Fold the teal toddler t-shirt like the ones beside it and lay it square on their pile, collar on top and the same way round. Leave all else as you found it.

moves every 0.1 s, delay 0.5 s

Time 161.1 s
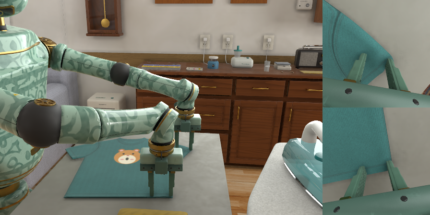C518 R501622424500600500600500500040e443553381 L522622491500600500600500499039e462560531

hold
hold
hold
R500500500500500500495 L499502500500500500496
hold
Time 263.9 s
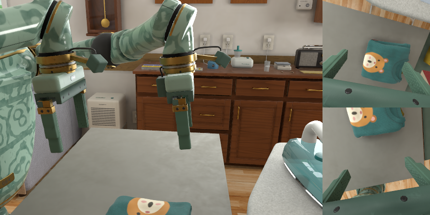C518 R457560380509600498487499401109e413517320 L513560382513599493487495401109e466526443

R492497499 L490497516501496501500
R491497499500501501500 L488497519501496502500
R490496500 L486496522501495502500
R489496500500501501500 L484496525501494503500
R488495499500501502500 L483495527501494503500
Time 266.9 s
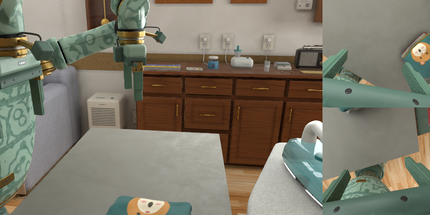C518 R434552378500600501478501402109e401509313 L482553434500600500530500404109e472516504

hold
hold
hold
hold
hold
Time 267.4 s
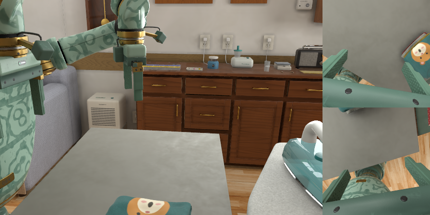C518 R434552378500600501478501402109e401509313 L482553434500600500530500404109e472516504

done
